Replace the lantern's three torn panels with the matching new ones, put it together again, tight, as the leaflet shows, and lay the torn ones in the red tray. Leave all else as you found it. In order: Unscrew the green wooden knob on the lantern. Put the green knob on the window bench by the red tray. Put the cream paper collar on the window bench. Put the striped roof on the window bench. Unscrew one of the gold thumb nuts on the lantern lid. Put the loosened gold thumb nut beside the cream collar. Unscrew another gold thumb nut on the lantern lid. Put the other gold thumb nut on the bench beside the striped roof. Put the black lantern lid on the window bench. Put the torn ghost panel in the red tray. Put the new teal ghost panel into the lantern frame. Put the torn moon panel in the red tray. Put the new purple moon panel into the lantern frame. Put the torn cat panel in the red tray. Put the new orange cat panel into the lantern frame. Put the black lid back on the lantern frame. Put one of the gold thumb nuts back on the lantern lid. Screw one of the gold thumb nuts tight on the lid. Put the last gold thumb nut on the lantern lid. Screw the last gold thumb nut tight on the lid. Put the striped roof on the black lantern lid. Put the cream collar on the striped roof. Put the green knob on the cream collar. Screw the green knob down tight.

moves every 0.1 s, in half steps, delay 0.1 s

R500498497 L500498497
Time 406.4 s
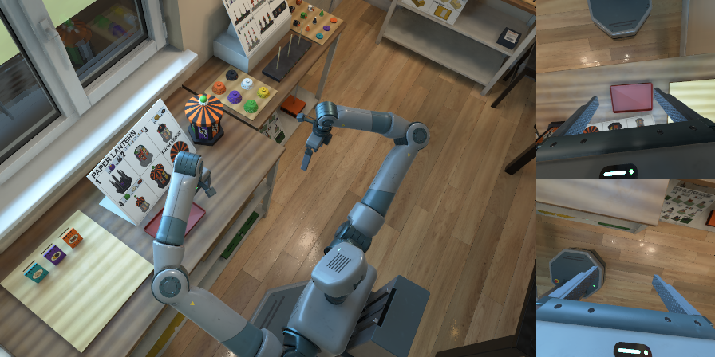C560 R574824465500600500551500586128e657774460 L465809399500600500449500414128e457778323

R500496497 L501496496
R501488498e497490500 L501490496e502492504
R503478497e499482502 L503480497e500482503
R503468497e499470502 L501468498e500470503
R501458496e497458503 L500456497e500460503
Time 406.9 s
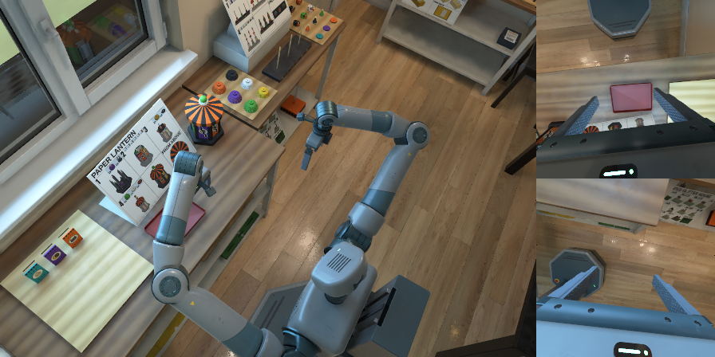C560 R574822465500600500551500586128e657773459 L465808399500600500449500414128e458777323

R500448497e496448502 L500446497e502450504
R500436497e496440499 L501436496e505442504
R500430497e497436497 L503430497e506438505
R503430497e497436497 L503432497e506440505
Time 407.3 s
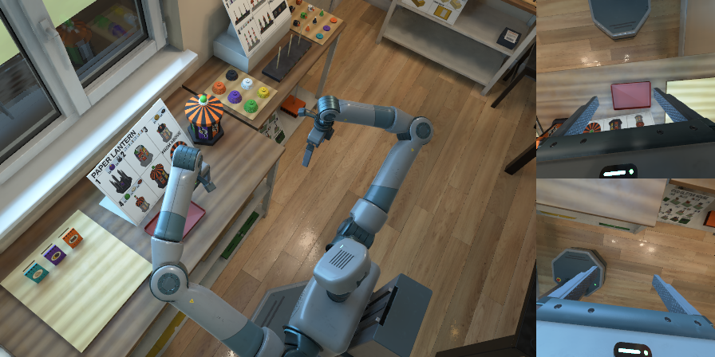C560 R574815465500600500551500586128e657765459 L465800399500600500449500414128e458770323

R503436497e497440500 L501436498e503442505
R501440498e497442500 L500442497e502444504
R500444497e497446503 L500446497e500448503
R500444497e496444502 L501444496e500448503
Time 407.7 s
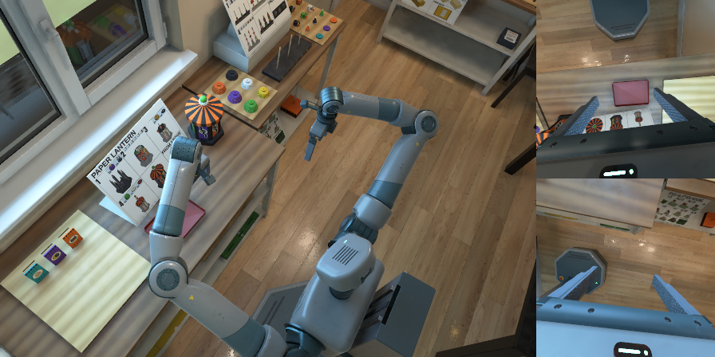C560 R574804465500600500551500586128e657755459 L465790399500600500449500414128e458760324

R501442496e497444500 L501442496e502446504
R501442496e497444500 L501442496e502446504
R503444497e499446502 L500444497e502446504
R501442498e499444502 L501442498e502446504
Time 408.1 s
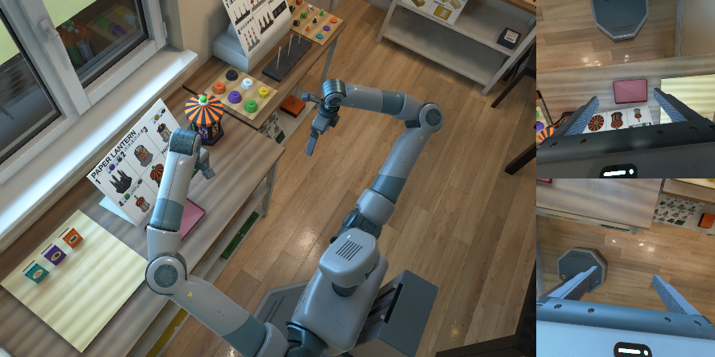C560 R574795465500600500551500586128e657746459 L465781399500600500449500414128e458751323

R501442498e497444503 L501444498e500446503
R500440497e496442502 L503442497e500444503
R501442496e496444502 L501444496e500446503
R501442496e497442500 L501442496e502444504
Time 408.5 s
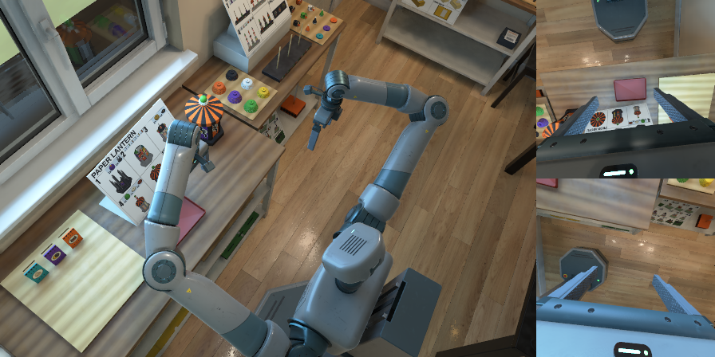C560 R574786465500600500551500586128e657737459 L465772399500600500449500414128e458742323

R501444496e497444500 L501444496e500446503
R500442497e497444500 L501442496e502446504
R501446498e497446503 L501446496e502448504
R501442498e496444502 L500442497e502446504
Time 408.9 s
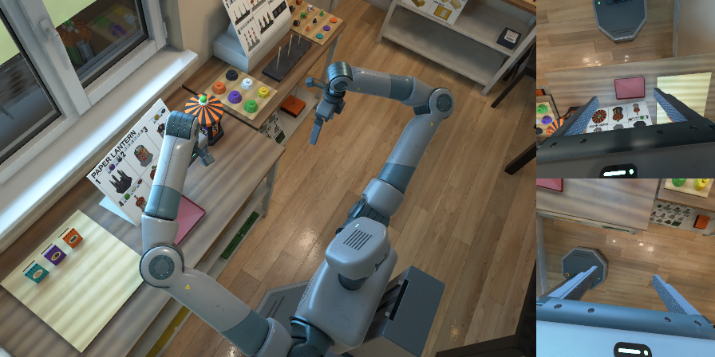C560 R574778465500600500551500586128e657728459 L465763399500600500449500414128e458733323

R503442497e497444503 L500442497e502446504
R501438496e497442500 L501440498e502444504
R501440496e497442500 L503442497e502444504
R501442496e497442500 L503442497e502444504
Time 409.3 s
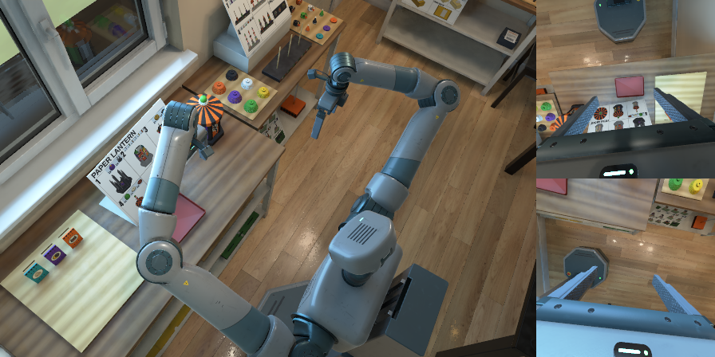C560 R574769465500600500551500586128e657720459 L465754399500600500449500414128e458724323

R501442496e496444502 L501442496e502446504
R501444496e497446503 L501444496e500448503
R500450497e497448503 L501450496e499450502
R500458497e498454506 L501458496e496456502
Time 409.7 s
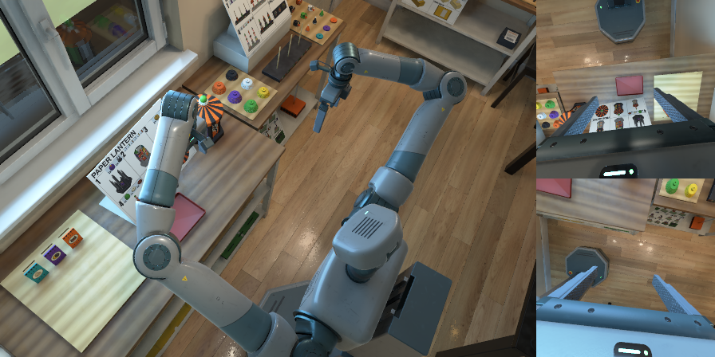C560 R574759465500600500551500586128e657711459 L465745399500600500449500414128e458715323

R501468498e499466504 L501468496e497468503
Le499484504
hold
R501494496
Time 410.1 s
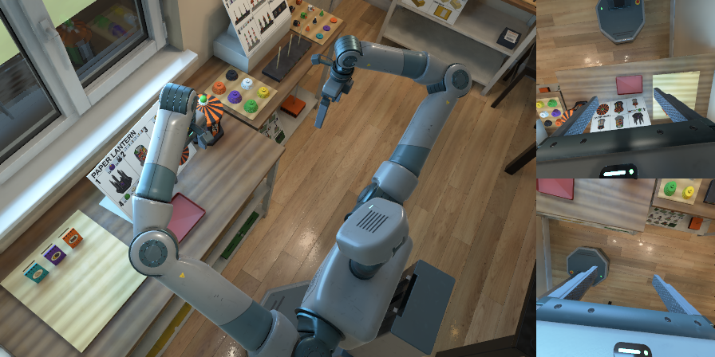C560 R574754465500600500551500586128e657705460 L465739399500600500449500414128e457709323

hold
hold
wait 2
B503499496
B508496485
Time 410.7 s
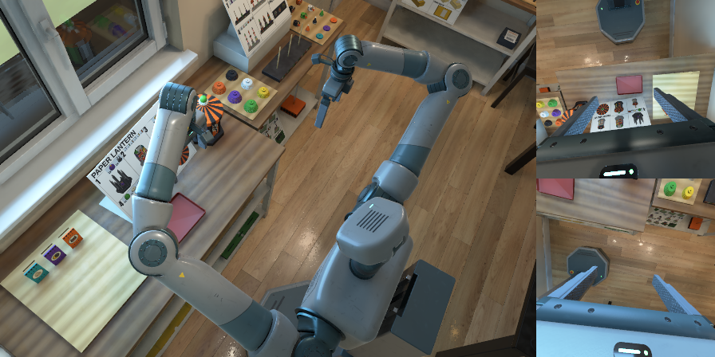C560 R574754465500600500551500586128e657704460 L465739399500600500449500414128e457709323

R500498500 L500498500 B516492471
B523489458
B530486447
B535483438
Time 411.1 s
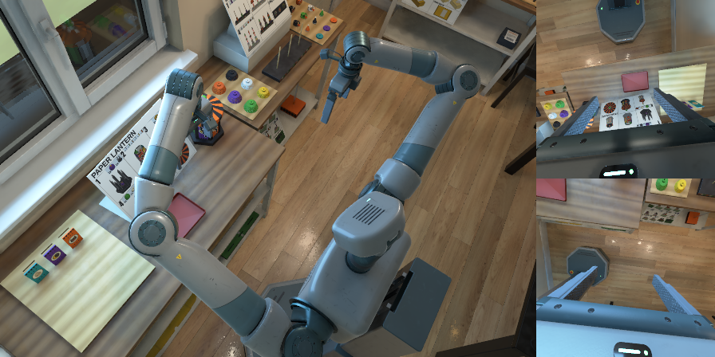C560 R582753471500600500557500582128e664704460 L468739414500600500442500418128e455709339

B538480431
B540478426
B541478423
B541478424
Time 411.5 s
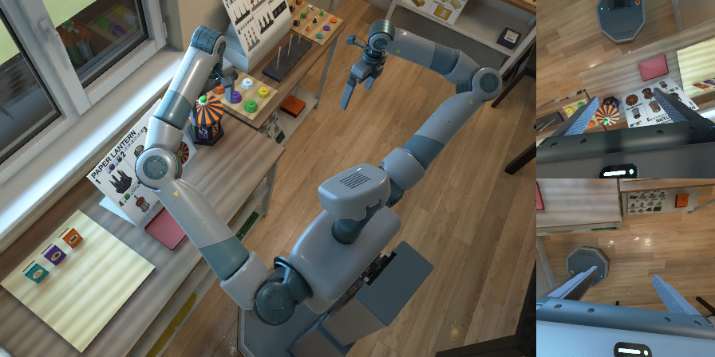C560 R604754485500600500573500569128e683704457 L481739452500600500427500431128e454709381

B540479428
B537481434
B532484442
B525487452
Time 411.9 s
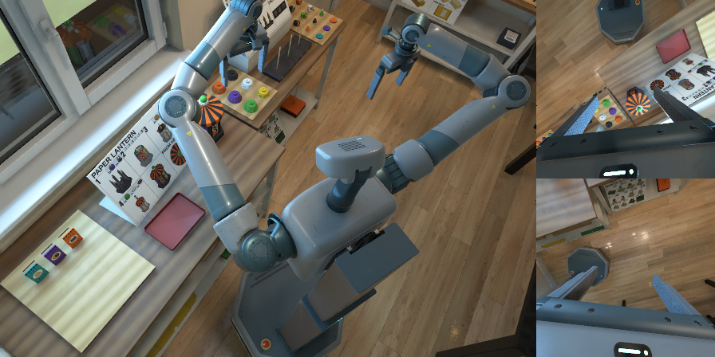C560 R631754495500600500586500552128e702704451 L504739489500600500414500448128e461709425

B519491464
B512495478
hold
hold
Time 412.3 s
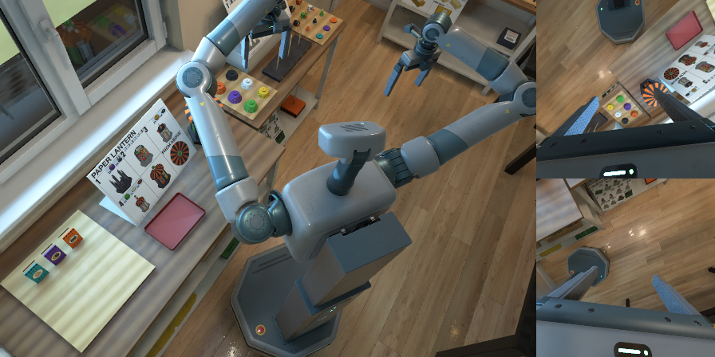C560 R646754498500600500591500542128e711704445 L519739506499600500409499458128e469709447

hold
hold
hold
hold
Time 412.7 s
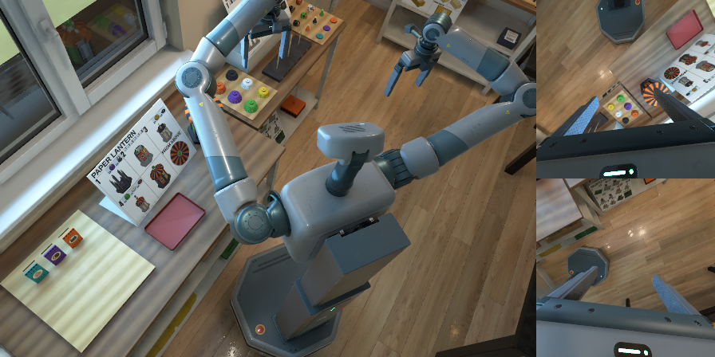C560 R646753497500600500591500542128e711704445 L519739505500600500409500458128e469709447

hold
hold
L494502495500500500492
L476522500500502500500e484500491
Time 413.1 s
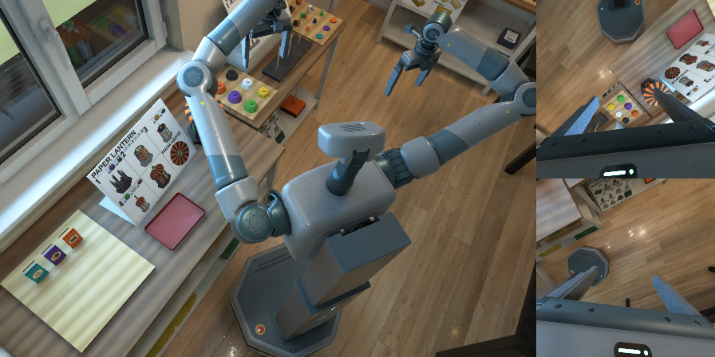C560 R646754497500600500591500542128e711704446 L519739506500600500409500458128e469709447

L455548509500506500488e464498480
L430574514500508500500e445496469
L415590517501510498488e439496464
L406600517501512498500e439500464
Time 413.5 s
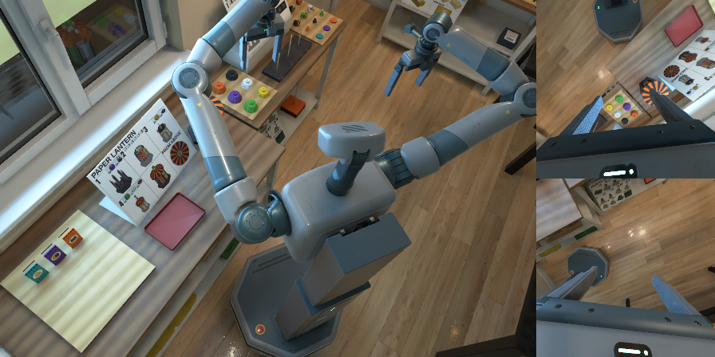C560 R646754497500600500591500542128e711704446 L514745507499600500408499461109e464708445

L404602518501512498489e444518473
L405602519500512500500e447538479
L404602520500512500488
L404604523500512500500
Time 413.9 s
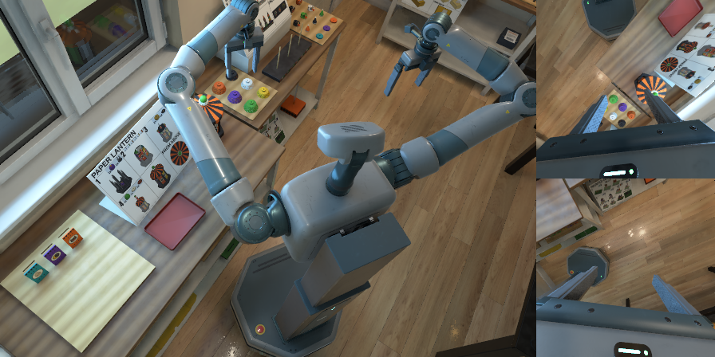C560 R646754497500600500591500542128e711704446 L498762511500600500406500467086e454710440

L404606523502512501488
L403606525502512501500
L404602526503512500489
L404600526503512500500
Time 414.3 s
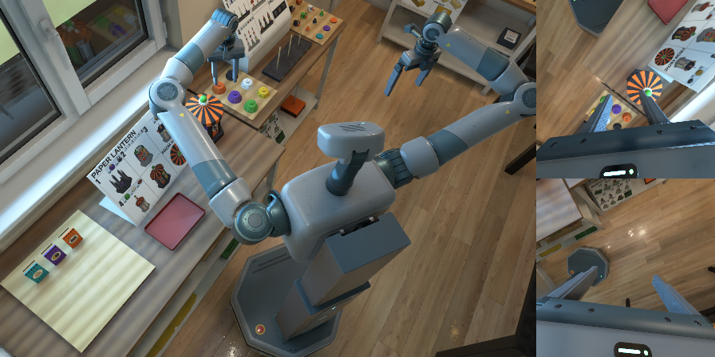C560 R646754497500600500591500542128e711704446 L483779515500600500404500473062e447721438

L407598523502512501493
L416592518502510501500
R500498497 L430580514502508501500
L454564508
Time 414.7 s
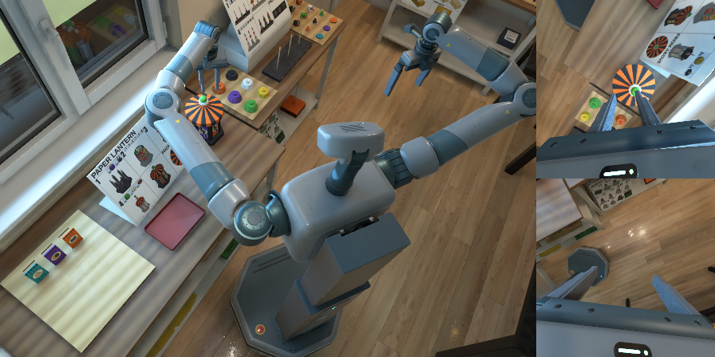C560 R646754497500600500591500542128e711704445 L468795520500600500402500480044e444731438

L476550503
L493532499
L497514497
hold
